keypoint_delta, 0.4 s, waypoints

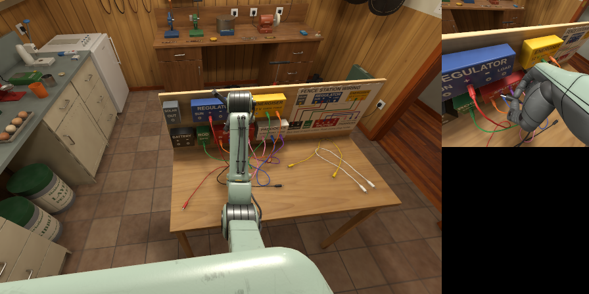R 43 574 625, -37 92 14, 68 16 71, 0, tips 23 41 129, 25 67 131, 8 53 78, -14 51 69. Base. Head 83 48. Camera 847, 0 74 67, 100 0 0

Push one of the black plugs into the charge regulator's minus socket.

R489504496503498526508499519t501505498i501496498m500501500r500500500
